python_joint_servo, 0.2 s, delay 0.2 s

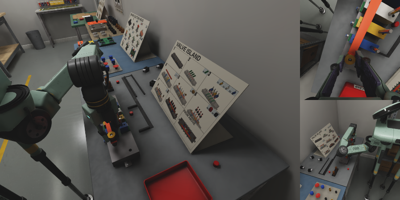R joints -51 99 58 141 59 102 151, 466 -94 98, 1 0 -100, 92 39 1, 29. Torso joints 618. Base. Camera 481 -460 517, 27 72 -64, 91 -40 -6
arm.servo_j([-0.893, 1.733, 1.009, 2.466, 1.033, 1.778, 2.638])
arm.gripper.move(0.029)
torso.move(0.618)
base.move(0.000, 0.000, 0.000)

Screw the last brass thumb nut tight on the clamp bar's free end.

arm.servo_j([-0.940, 1.813, 1.034, 2.466, 1.012, 1.695, 2.348])
arm.gripper.move(0.035)
